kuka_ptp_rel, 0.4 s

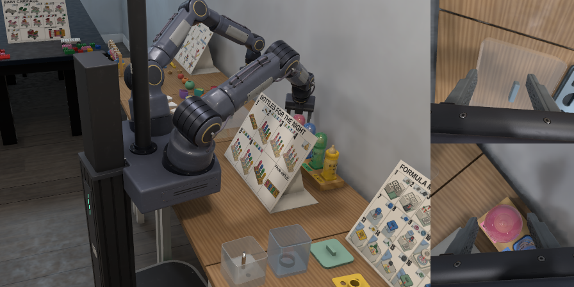R joints -15 72 6 56 -19 36 -20, 668 67 157, 30 32 -90, 73 -68 0, 69. L joints 14 52 8 66 -29 62 -84, 597 313 190, 0 -1 -100, -100 -4 0, 69. Torso joints 595. Base. Camera -496 -1265 954, 44 76 -47, 87 -49 3

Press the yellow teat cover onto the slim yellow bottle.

R: PTP_REL {A1 -1.95, A2 -6.84, A3 0.57, A4 0.90, A5 0.76, A6 6.19, A7 0.85}
